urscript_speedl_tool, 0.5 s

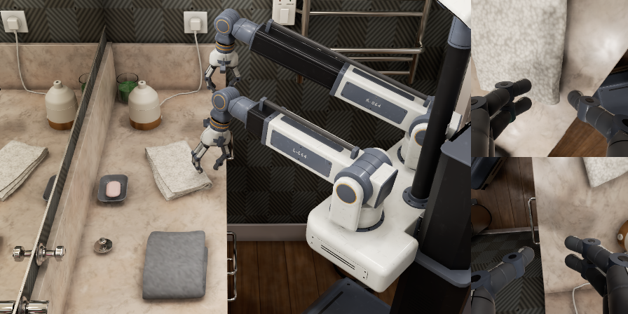R -33 1114 1737, -8 100 4, -100 -8 -2, 34, tips 0 -26 146, 12 25 147, -12 25 147. L -70 1241 1477, -23 97 -10, 89 25 38, 40, tips 0 29 145, 12 -28 147, -12 -28 147. Camera 1308, 1 63 78, 100 -1 0

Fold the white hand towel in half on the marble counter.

speedl(in_tool([0.000, -0.001, 0.000, 0.00, 0.00, 0.00]), a=5) # right
rq_move(186) # right
set_thumb([0.000, 0.000, 0.000]) # right
set_index([0.000, 0.000, 0.000]) # right
set_middle([0.000, 0.000, 0.000]) # right
speedl(in_tool([-0.002, 0.008, 0.067, 0.00, 0.00, 0.00]), a=5) # left
rq_move(175) # left
set_thumb([0.000, 0.000, 0.000]) # left
set_index([0.000, 0.000, 0.000]) # left
set_middle([0.000, 0.000, 0.000]) # left
